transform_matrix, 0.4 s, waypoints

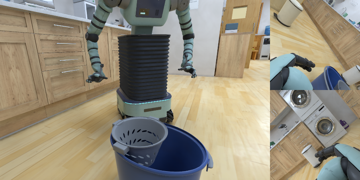R 286 -370 439, 91 41 0, 41 -91 4, 81, tips 13 -10 103, 18 89 104, 3 89 105. L 347 175 447, 40 -91 -8, -87 -40 29, 81, tips 13 10 103, 18 -89 104, 3 -89 105. Camera 1118 -411 599, -92 29 -28, 30 95 -3
right matrix: -0.014 0.408 0.913 0.286 0.041 -0.912 0.408 -0.370 0.999 0.043 -0.004 0.439; gripper: 0.081; thumb: 0.013 -0.010 0.103; index: 0.018 0.089 0.104; middle: 0.003 0.089 0.105
left matrix: 0.302 -0.867 0.397 0.347 0.047 -0.402 -0.914 0.175 0.952 0.294 -0.081 0.447; gripper: 0.081; thumb: 0.013 0.010 0.103; index: 0.018 -0.089 0.104; middle: 0.003 -0.089 0.105

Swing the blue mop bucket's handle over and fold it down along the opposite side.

right matrix: -0.033 0.406 0.913 0.289 0.039 -0.913 0.407 -0.370 0.999 0.049 0.014 0.416
left matrix: 0.283 -0.872 0.399 0.349 0.048 -0.403 -0.914 0.176 0.958 0.278 -0.072 0.425
